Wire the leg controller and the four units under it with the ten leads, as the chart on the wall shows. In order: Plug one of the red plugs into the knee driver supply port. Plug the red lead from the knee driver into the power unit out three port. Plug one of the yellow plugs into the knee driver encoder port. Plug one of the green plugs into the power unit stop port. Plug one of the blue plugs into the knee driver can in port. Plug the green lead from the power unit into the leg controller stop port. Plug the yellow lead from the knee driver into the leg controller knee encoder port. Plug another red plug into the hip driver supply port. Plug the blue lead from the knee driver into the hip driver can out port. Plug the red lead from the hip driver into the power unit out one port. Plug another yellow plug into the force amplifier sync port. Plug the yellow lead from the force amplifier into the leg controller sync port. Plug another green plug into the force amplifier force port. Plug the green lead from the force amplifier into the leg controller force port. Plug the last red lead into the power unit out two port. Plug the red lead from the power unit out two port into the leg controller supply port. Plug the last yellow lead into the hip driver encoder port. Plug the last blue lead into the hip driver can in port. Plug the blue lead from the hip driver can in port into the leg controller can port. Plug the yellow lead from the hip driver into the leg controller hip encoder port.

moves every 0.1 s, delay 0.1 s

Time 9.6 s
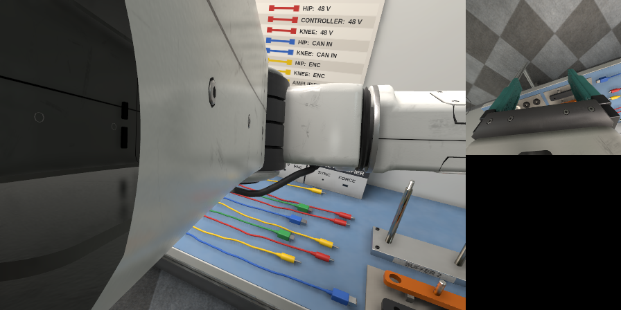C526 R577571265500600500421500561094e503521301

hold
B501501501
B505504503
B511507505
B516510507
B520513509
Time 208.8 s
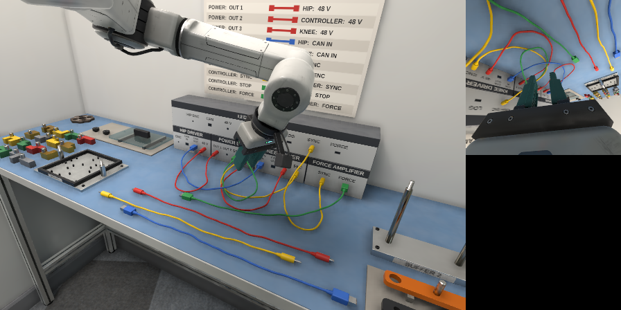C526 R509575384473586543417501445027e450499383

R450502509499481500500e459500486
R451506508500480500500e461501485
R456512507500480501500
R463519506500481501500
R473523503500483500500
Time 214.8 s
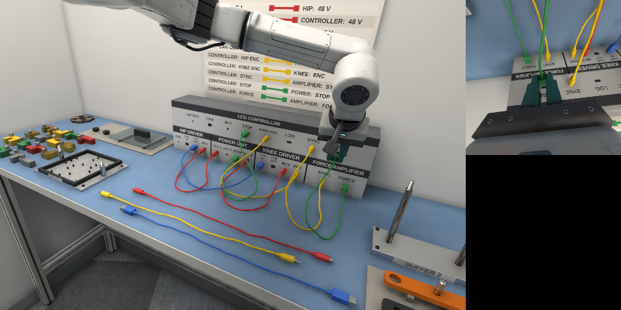C526 R570573395520586546408500540016e482497385

R504501506500503500500
R501499503500501500500
hold
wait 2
R500500501
R501501502
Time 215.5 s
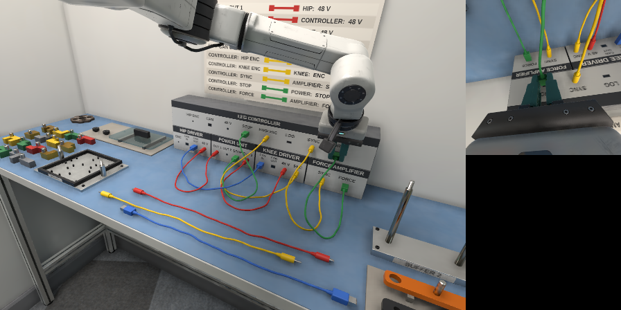C526 R572573397523586545411500545016e481497385

R502501503
R502500504
R502499505
R503500506
R504500508e503497500
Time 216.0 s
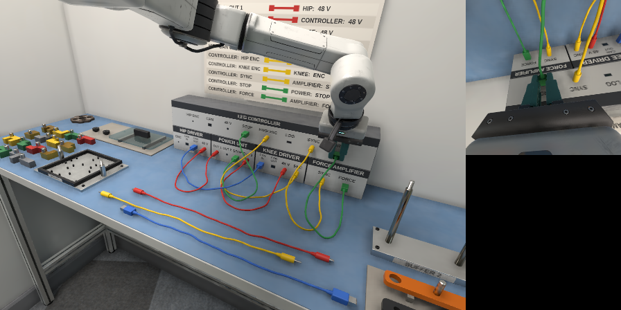C526 R573573399523587545411500545016e482497385

R505500510
R505500510
R505500509
hold
hold
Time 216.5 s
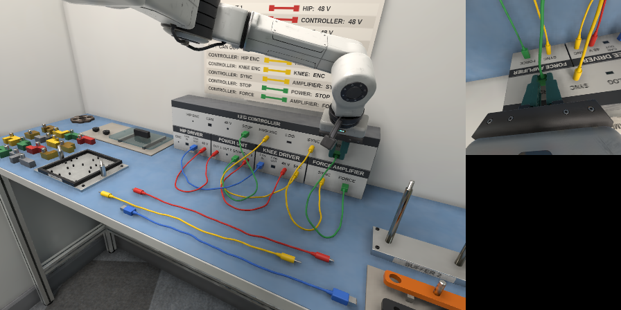C526 R573573400522587544411500545016e483497385

R502500504
R500500501
R500500500
R500500500
hold
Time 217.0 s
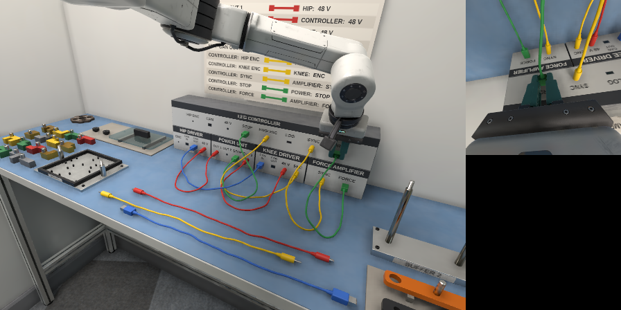C526 R573573400523587545411500545016e482497385

hold
R500500500500500500510
R500500500500500500507
hold
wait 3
R499495499
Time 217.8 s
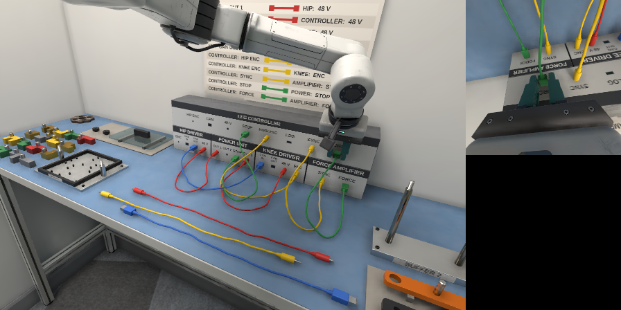C526 R573574400523587545411500545023e482497385

R497486497500499500500
R490480491500494500500
R477481482500488500500e491487503
R464487477500484500500e486490503
R452493478500482500500e480495502
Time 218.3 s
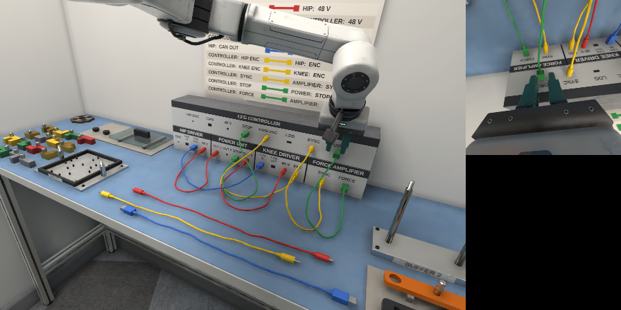C526 R569567396519587546407501537023e480493386

R445499484500481500500e472499502
R441505492500481501500e467503501
R440509498500481501500e463508499
R439511502500481501500e460509497
R439511504500480500500e459506495
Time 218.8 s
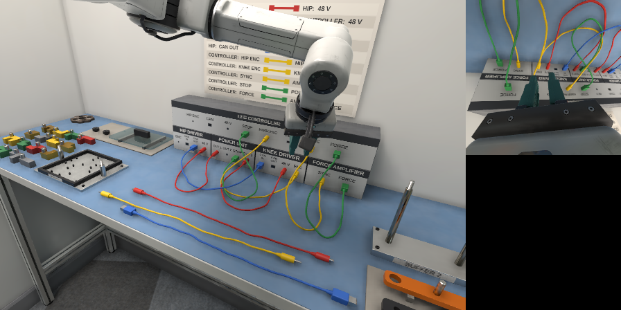C526 R542567389503586550400501506023e465493386

R440511505500480500500e457506493
R440511505500481501500e457505491
R440512504500481501500e457507488
R441511504500481500500e456506485
R441510504500481500500e455503483
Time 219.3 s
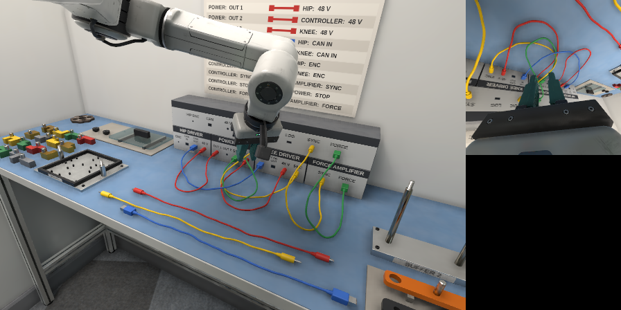C526 R510573390486586549404501471023e442497381

R440510504500481501500e457502481
R441511504500481501500e457501479
R441511503499481500500e457501475
R441510503500481500500e458500473
R441511503500481500500e458506468
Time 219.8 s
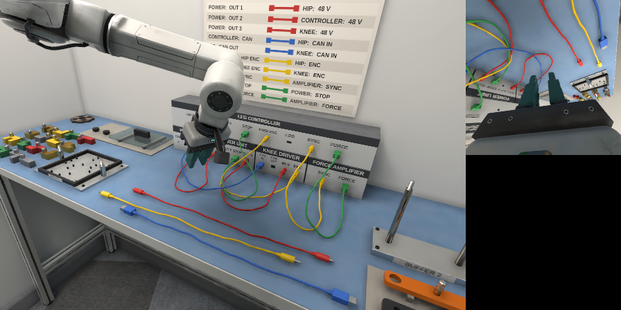C526 R479579391471586541420500441023e419498370

R442512504500481500500
R446512503500481500500
R453513501500482500500
R465515500500483501500
R478515500500485501500
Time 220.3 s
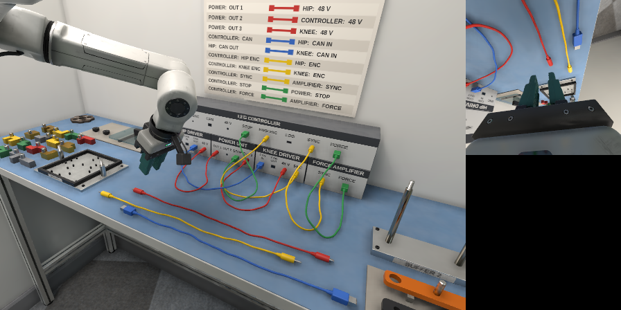C526 R451585391459587528444501417023e402501353

R489512500500490500500
Re501502500
R499501500500499500500
hold
hold
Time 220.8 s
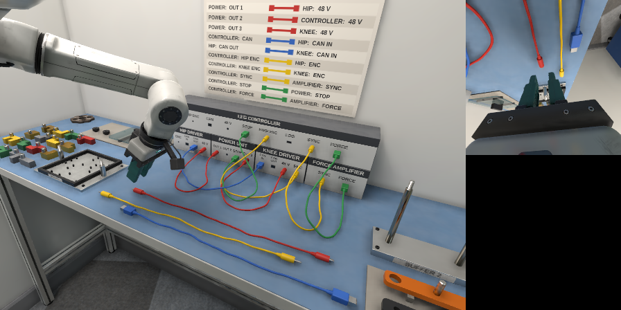C526 R444590391455586522457500410023e401504351

R501510500
R501520501
R501525501
R501522501
R501517500
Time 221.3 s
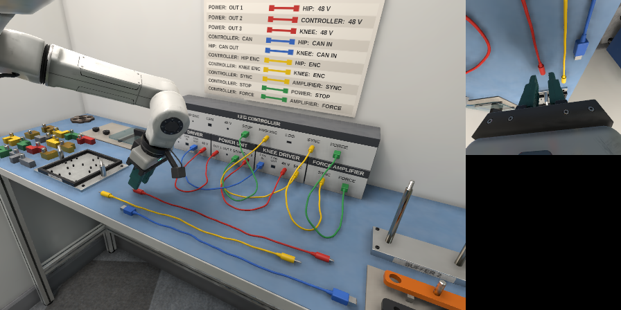C526 R444597392454586521457500410023e402509351

R500511500e503504501
hold
hold
hold
R500500500500500500477
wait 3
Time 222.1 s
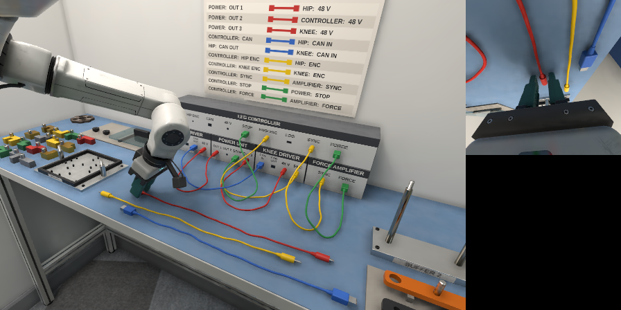C526 R445602392455586522457500410023e404512351

hold
hold
R501498500
R501490500500501500500
R503481502500503500500
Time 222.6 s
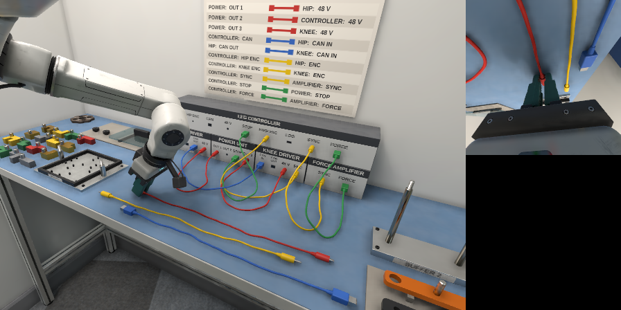C526 R445602392455586522457500410011e404512351

R508477506500508500500
R514477511500514500500
R520479514500518500500e505479513
R522481516500519500500e507479514
R524485517500520500500e508483513
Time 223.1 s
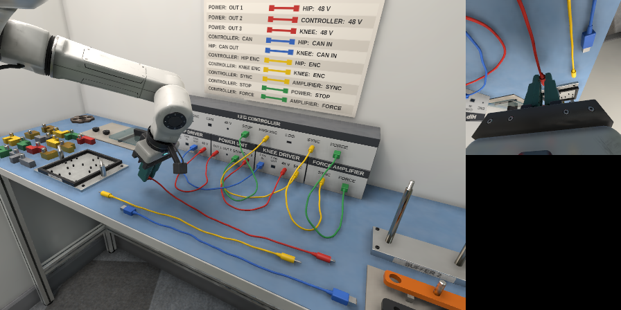C526 R450591396459586530442500419011e404504354

R525488518500520500500e505494507
R526491518500520500500e504501504
R527493518500520500500e505501505
R527495518501520500500e508495509
R527496519501520499500e509494509
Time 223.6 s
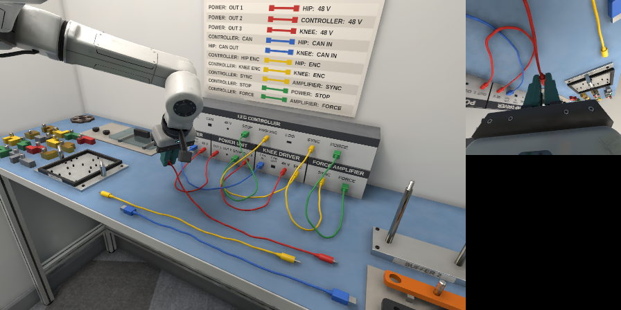C526 R463586406472587542417500445011e407500359

R528498518500520499500e506504504
R528499518500520500500e506509503
R528501517500521500500e508503506
R528501518500521500500e510497509
R526503518500520500500e511495510
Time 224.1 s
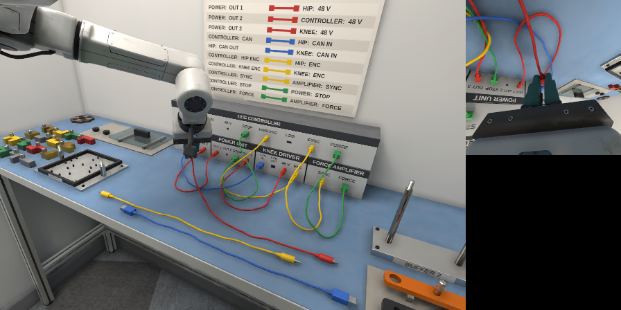C526 R477585416489586549402500478011e411501363

R526506518500520499500e512496510
R525509517500520499500
R524512517500520499500
R521516516500520500500
R519519515500520500500e515502509
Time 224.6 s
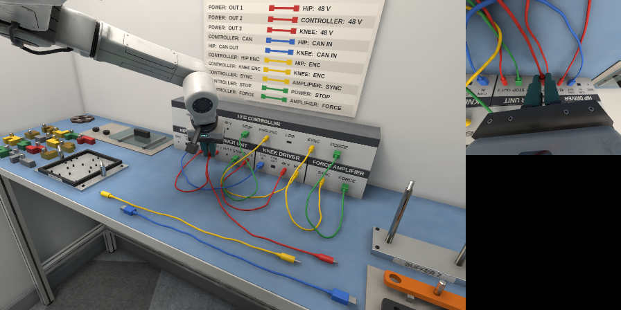C526 R490589426507587550401500514011e418500368

R516516514500519500500e515500509
R513511513500517499500e511497507
R509505511500511499500
R506501508501505500500
R503500504
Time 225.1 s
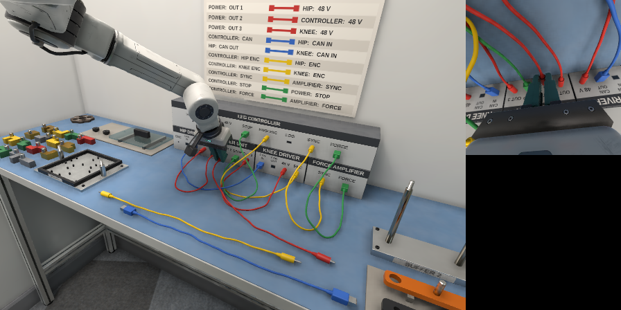C526 R498596433522587545410501543011e424500373

hold
hold
hold
R500499501
R501499503
R502499504
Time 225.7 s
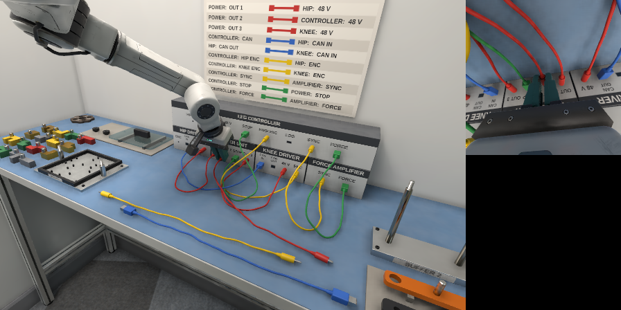C526 R498596435522586545410500544011e425500373

R503500504
R503500504
R503500506
R504500507
R505500509
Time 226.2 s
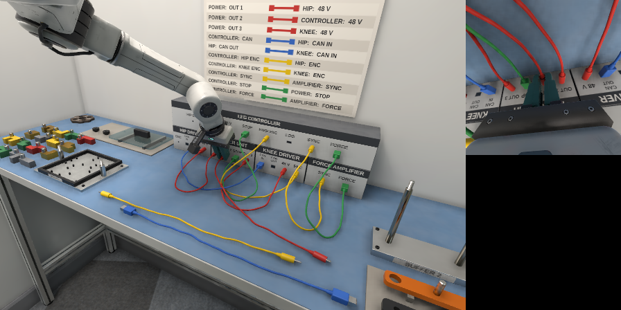C526 R499596436522587545410500545011e427500374

R505499509
R505499509
R504499507
R503499506
R501499503
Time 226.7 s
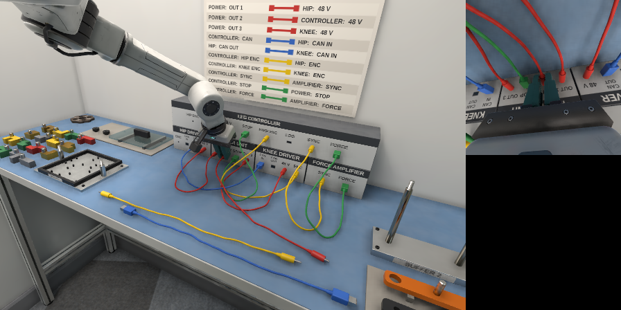C526 R500596438521587544410500544011e429500375

R499499499
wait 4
R499499499
hold
hold
R500499500
hold
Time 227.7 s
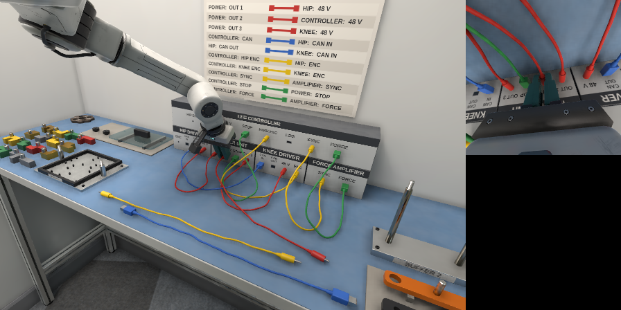C526 R500596438523586545410500545011e427501374

hold
hold
R500499500500500500512
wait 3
R500500499
hold
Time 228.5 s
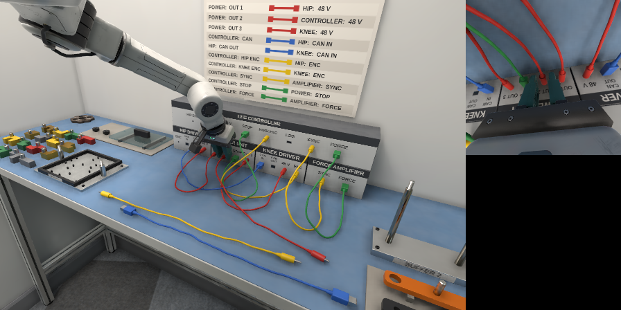C526 R500596438522586545410500545023e428501374

R499497498
R498488496500502500500
R498479488500505500500e485489494
R500476475500510500500e477494488
R502476464500515500500e471501482
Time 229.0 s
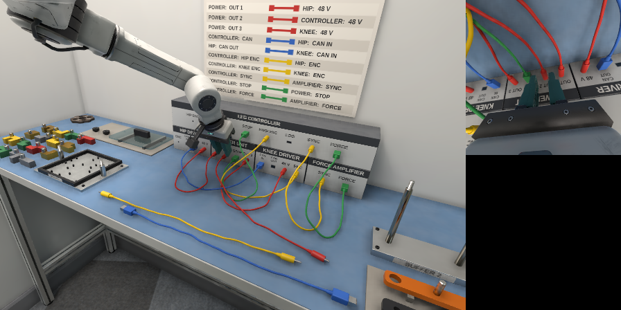C526 R500590434525586544413500549023e424498373

R503479458500518500500e468505478
R503481455500519500500e471506478
R504482453499520500500e474504479
R506482453499520500500e479505481
R509482454500520499500e485499486
